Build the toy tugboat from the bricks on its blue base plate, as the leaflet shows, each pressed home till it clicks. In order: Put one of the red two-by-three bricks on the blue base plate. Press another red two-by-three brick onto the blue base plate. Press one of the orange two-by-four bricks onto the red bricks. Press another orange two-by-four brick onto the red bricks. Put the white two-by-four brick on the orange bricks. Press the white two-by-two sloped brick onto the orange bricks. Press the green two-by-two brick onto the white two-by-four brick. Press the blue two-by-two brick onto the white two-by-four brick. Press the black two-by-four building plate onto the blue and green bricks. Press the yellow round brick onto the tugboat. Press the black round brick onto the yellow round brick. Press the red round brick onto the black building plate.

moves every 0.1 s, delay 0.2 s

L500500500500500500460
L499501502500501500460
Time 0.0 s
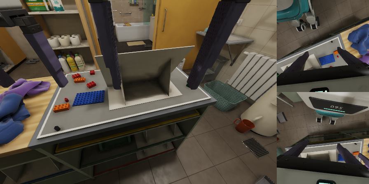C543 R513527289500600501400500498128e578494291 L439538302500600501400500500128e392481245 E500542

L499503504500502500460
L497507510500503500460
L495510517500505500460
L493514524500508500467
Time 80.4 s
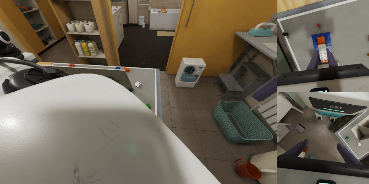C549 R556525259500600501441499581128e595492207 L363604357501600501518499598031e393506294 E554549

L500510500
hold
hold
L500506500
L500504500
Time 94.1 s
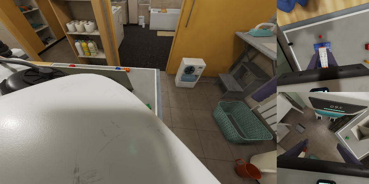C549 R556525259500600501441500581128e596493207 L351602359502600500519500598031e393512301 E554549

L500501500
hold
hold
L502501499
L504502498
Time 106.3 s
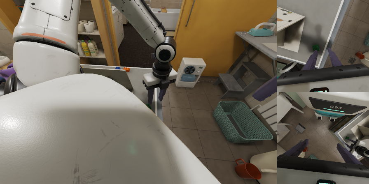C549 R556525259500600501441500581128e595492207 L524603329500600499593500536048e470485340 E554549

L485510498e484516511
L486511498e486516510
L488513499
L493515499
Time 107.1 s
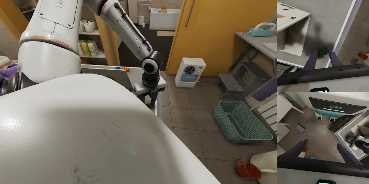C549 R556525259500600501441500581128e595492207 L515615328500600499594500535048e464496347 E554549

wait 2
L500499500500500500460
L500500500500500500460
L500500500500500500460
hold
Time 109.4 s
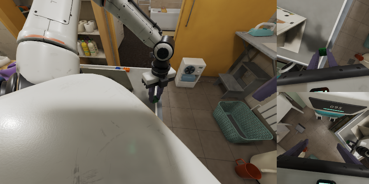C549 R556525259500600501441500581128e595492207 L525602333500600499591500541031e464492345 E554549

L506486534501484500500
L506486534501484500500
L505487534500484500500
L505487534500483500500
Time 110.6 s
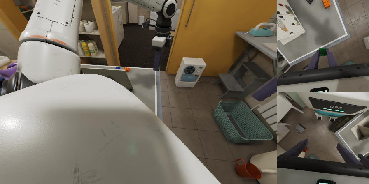C549 R556525259500600501441500581128e596492207 L529584376501600499539500592031e464494346 E554549

L471496508500490500500e477499497
L477498505500493501500
L485498503500495501500
L491499502500497501500
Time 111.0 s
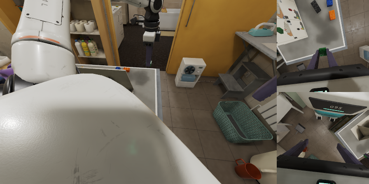C549 R556525259500600501441500581128e596492207 L517581381502600500523500597031e454494345 E554549

L495499501
hold
L500500500
hold
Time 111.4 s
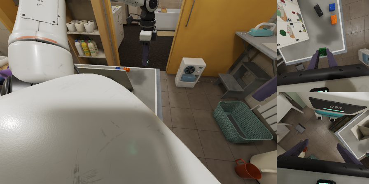C549 R556525259500600501441500581128e596492207 L513581382501600500519500598031e450494345 E554549

hold
Le505493496
Le509486493
Le511483491
Le510487493
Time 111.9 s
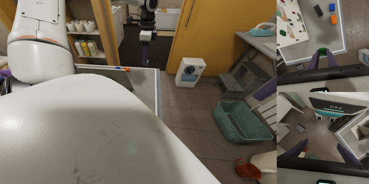C549 R556524259500600501441500581128e595492207 L513581382501600500519500598031e452491343 E554549

hold
hold
hold
L496500500
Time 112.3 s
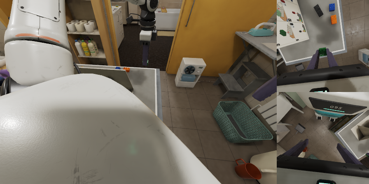C549 R556525259500600501441500581128e596492207 L513581382501600500519500598031e455488341 E554549

L491500501
L483500502
L475501502
L466501501e472502494
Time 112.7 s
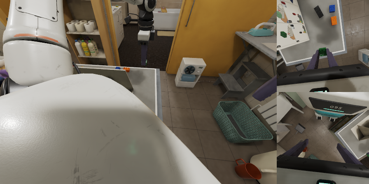C549 R556525259500600501441500581128e595492207 L509581382501600500519500598031e451488341 E554549

L459500502
L456500503
L454501503e468505488
L454501503
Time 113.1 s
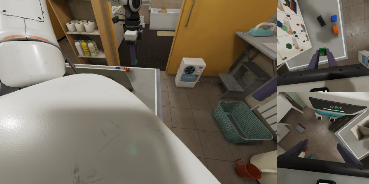C549 R556525259500600501441500581128e596492207 L495581383502600500519500598031e440490339 E554549

L455500503
L455500503e478499484
L454500503
L454499504
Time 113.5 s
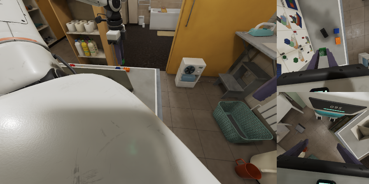C549 R556525259500600501441500581128e596492207 L475581384502600500519500598031e426492333 E554549

L455499504
L456500503e488496485
L456500503
L456500503
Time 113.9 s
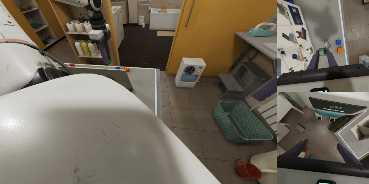C549 R556525259500600501441500581128e596492207 L456581386502600500520500598031e418492325 E554549

L455500503
L455500503
L456499503
L456499504e494502493
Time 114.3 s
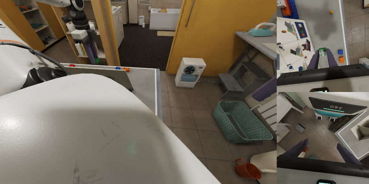C549 R556525259500600501441500581128e596492207 L436582387502600500519500598031e412492319 E554549

L456500504
L456500503
L456501503
L455501503
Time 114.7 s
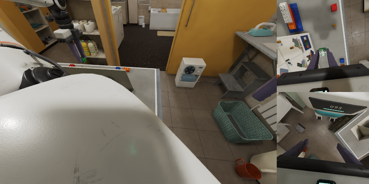C549 R556525259500600501441500581128e596492207 L417581388502600500519500598031e408494316 E554549

L455500503
L456500504
L456500503e499511507
L456500503
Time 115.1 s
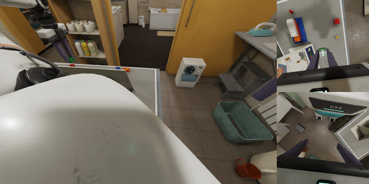C549 R556525259500600501441500581128e596492207 L397581390502600500519500598031e405499316 E554549

L455500500
L458503492
L463505482
L474506470e488494477
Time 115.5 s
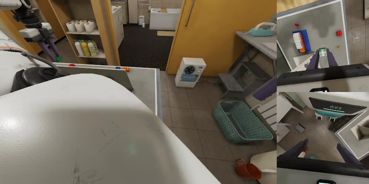C549 R556524259500600501441500581128e596492207 L376582389502600500519500598031e404507319 E554549

L485508461
L494509457
L498509456
L499512457
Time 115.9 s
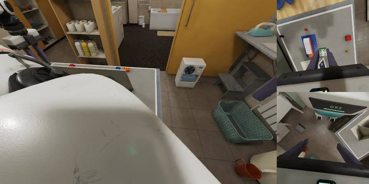C549 R556525259500600501441500581128e596492207 L368585374501600500519499598031e398503306 E554549

L499515460e495492468
L500519473
L500520486
L500517495
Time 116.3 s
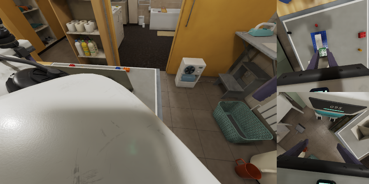C549 R556525259500600501441500581128e596492207 L367592357501600500519499598031e395500292 E554549

L500511499
L501505500
hold
hold
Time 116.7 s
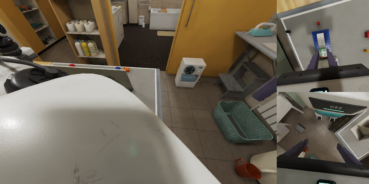C549 R556525259500600501441500581128e596492207 L368597356501600500519500598031e394502291 E554549

hold
L499502500
L498503500500499500500
hold
hold
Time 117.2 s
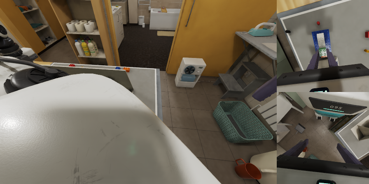C549 R556525259500600501441500581128e596492207 L367598356501600500519500598031e394502291 E554549

hold
L501501500
hold
L501501500
L501501500
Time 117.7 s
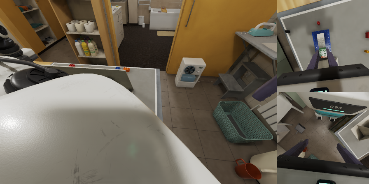C549 R556525259500600501441500581128e596492207 L367598356501600500519500598031e394502291 E554549

L500501500
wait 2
L500502500
L500503500
L500504500
L500505500
L500507500
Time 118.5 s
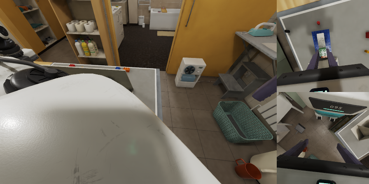C549 R556525259500600501441500581128e595492207 L367599356501600500518500598031e394503292 E554549

L500508500
L500508500
L500508500
hold
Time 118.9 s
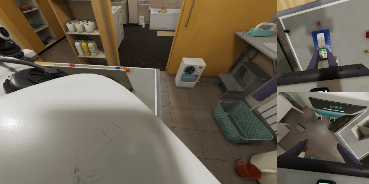C549 R556525259500600501441500581128e595492207 L367600356501600500518500598031e394503292 E554549

hold
L500506500
L500503500
L500502500
L500500500
L500498500
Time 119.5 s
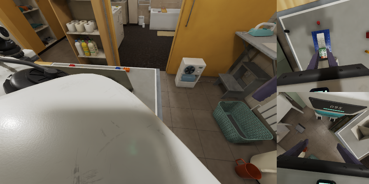C549 R556525259500600501441500581128e596492207 L367600356501600500518500598031e394503291 E554549

L500497500
hold
hold
hold
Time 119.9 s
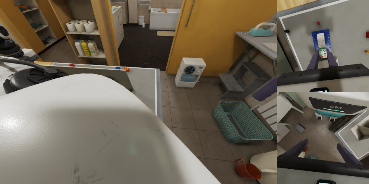C549 R556525259500600501441500581128e596492207 L368599356501600500519500598031e394503291 E554549

L500501500
L500502500500500500518
L500502500
hold
hold
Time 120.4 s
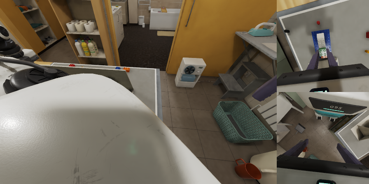C549 R556525259500600501441500581128e596492207 L368599356501600500519500598031e394503291 E554549

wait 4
L500496500500500500496
L500491500
L500484500e504490499
L501477503500500500506
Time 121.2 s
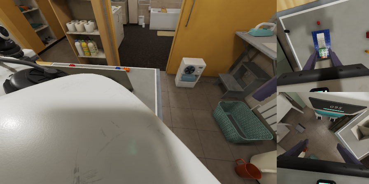C549 R556525259500600501441500581128e596492207 L367598356501600500519500598049e394502291 E554549

L503474515
L505475528
L506481537
L507487541
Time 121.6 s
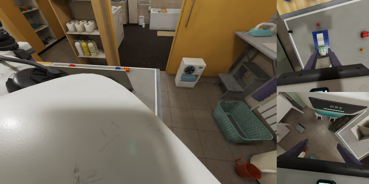C549 R556525259500600501441500581128e596492207 L368590359501600500518500598045e396499293 E554549

L508490543
L509490542500499500500
L513492540501496500500e516509537
L519496537501493501500
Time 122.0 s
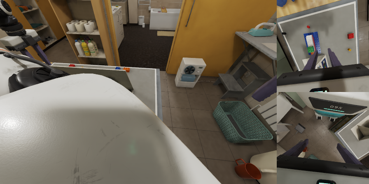C549 R556525259500600501441500581128e596492207 L371583376501600499519500598045e399503308 E554549

L528500529500489501500
L534503521500485500500
L536505514501483500500
L536506510501482500500
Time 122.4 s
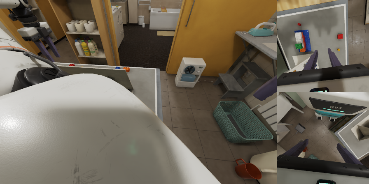C549 R556524259500600501441500581128e595492207 L381580392501600499505501600045e407505323 E554549

L536506509501482500500e508490504
L537507509500482499500
L537507509500482499500
L536507509500483500500
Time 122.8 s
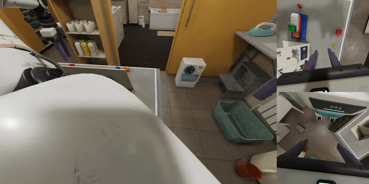C549 R556524259500600501441500581128e595492207 L395583397501600500481500598045e409502324 E554549

L536507509500483500500
L537507509500482499500e512497511
L537507509500482499500
L537507509500482500500
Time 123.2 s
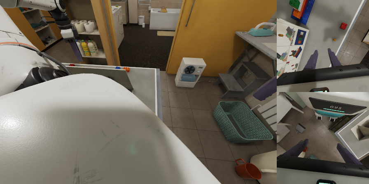C549 R556524259500600501441500581128e595492207 L413586401500600500453500588045e415500329 E554549

L537507509500482500500
L536507509501482499500
L536507508501483499500e513502512
L536507508500483500500
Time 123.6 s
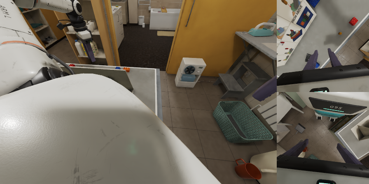C549 R556525259500600501441500581128e595492207 L430589405500600500431500572045e420501334 E554549

L536506509500482500500
L536506509500482499500
L536507509500482499500e519505514
L536509509501483500500
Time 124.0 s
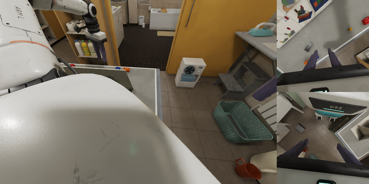C549 R556525259500600501441500581128e595492207 L445592409500600500414500551045e427504340 E554549

L534516508501484500500
L530524507500486499500
L517527505500491499500
L505526502
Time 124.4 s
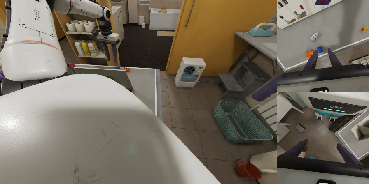C549 R556525259500600501441500581128e596492207 L461599412499600501404499528045e437507347 E554549

L500519501501500499500e502507503
L500511500
L500504500
hold
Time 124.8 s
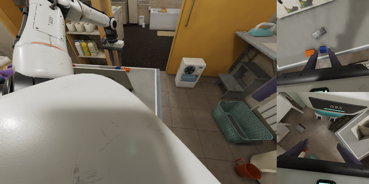C549 R556525259500600501441500581128e596492207 L464608413500600500403500523045e439511349 E554549

hold
L499503501
L499506502
L500509502
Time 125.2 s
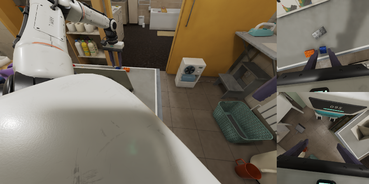C549 R556525259500600501441500581128e596492207 L463609413500600501403500523045e439511349 E554549

L500511500
L500511500
L500510500
L500507500
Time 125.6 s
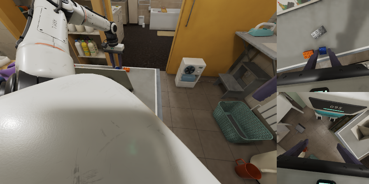C549 R556525259500600501441500581128e596492207 L463613413500600501403500523045e440514350 E554549

L501505500
hold
hold
L500500500500500500460
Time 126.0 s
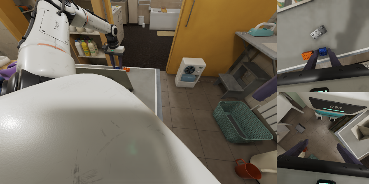C549 R556525259500600501441500581128e596492207 L464616413500600501403500523045e440515350 E554549

L500500500500500500460
L500500501500500500460
hold
L500500500500500500468
hold
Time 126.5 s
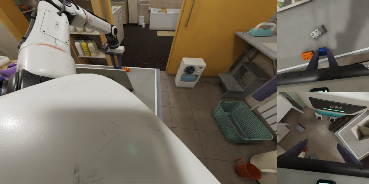C549 R556525259500600501441500581128e596492207 L464616413500600501403500523031e440515350 E554549

hold
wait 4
L500496500
L500491500
L500484500
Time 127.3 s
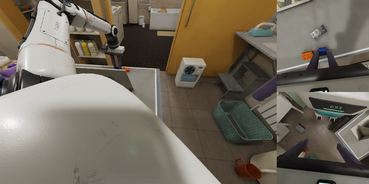C549 R556525259500600501441500581128e596492207 L464615413500600501403500523031e440515350 E554549

L499476499
L496467499500502500500e494484493
L491463497500504500500
L481467495499509500500
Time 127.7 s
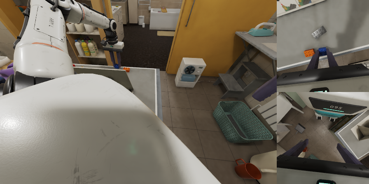C549 R556525259500600501441500581128e596492207 L463605413501600501403500524031e438510348 E554549

L470476493499513501500
L464486491499516501500e479492486
L463491490500517500500
L463492491500517500500
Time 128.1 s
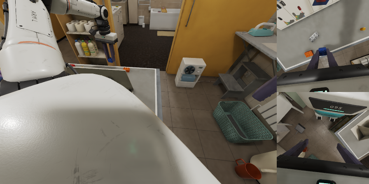C549 R556525259500600501441500581128e596492207 L451594411501600501409500541031e429505342 E554549

L462493491499517501500
L462494491499517501500
L463494491500517501500
L463493491500517501500e490493487
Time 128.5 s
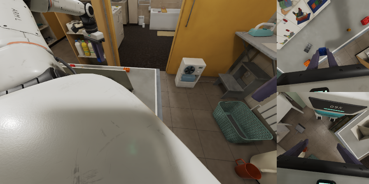C549 R556525259500600501441500581128e596492207 L437592407502600500421501561031e422504337 E554549

L463493492500517501500
L463493492500517500500
L463493491500517500500
L462493491500518501500
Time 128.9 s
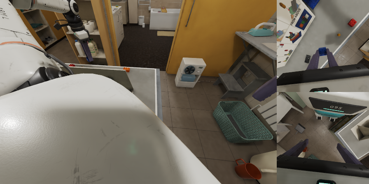C549 R556525259500600501441500581128e595492207 L419588403502600500442501581031e415502330 E554549

L462493492500518501500
L463494492500517501500
L463494492500517500500e493502494
L462493491500517500500
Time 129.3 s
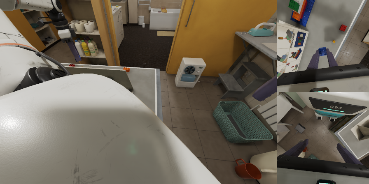C549 R556525259500600501441500581128e596492207 L404585400502600500462500593031e411503327 E554549

L462493492500517501500
L463494491500517501500
L463494491500517501500
L462494488500517501500
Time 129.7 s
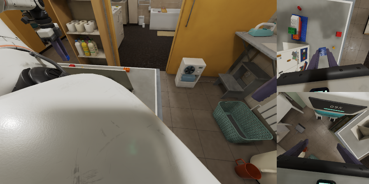C549 R556525259500600501441500581128e596492207 L386582395502600500491500600031e407506324 E554549

L463496484500516500500
L467499477500513500500
L472503470500509501500e488494479
L479506465500505501500
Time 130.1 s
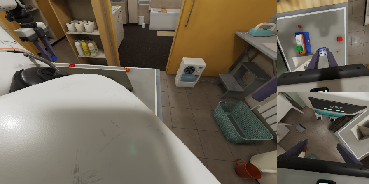C549 R556525259500600501441500581128e596492207 L370581388502600500514499599031e403510321 E554549

L485507462
L487509460
L488511460499500500500
L490515462
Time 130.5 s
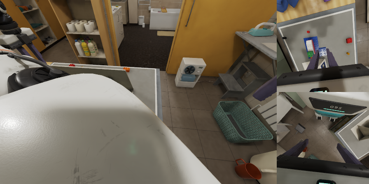C549 R556524259500600501441500581128e595492207 L362584372501600501518499598031e397505306 E554549

L492520467e493498474
L496523479
L500523491
L502518498
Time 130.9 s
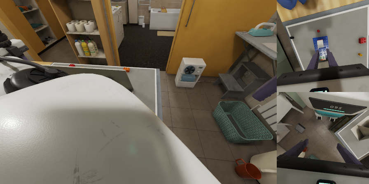C549 R556525259500600501441500581128e596492207 L359591359501600500518500598031e394504296 E554549

L502511500
hold
L500501500
hold
